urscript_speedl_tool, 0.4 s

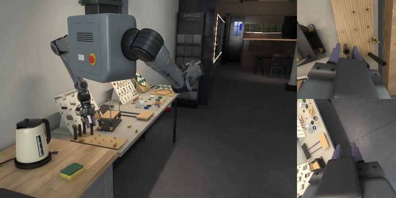R 275 369 1619, 7 81 59, 78 33 -54, 33. L -386 621 1550, 27 94 -22, -63 0 -77, 39. Base. Camera 690, 0 26 96, 100 -2 0

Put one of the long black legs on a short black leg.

speedl(in_tool([0.000, 0.000, 0.000, 0.00, 0.00, 0.00]), a=5) # right
rq_move(165) # right
speedl(in_tool([0.000, 0.000, 0.000, 0.00, 0.00, 0.00]), a=5) # left
rq_move(255) # left
set_base([0.000, 0.000, 0.000])
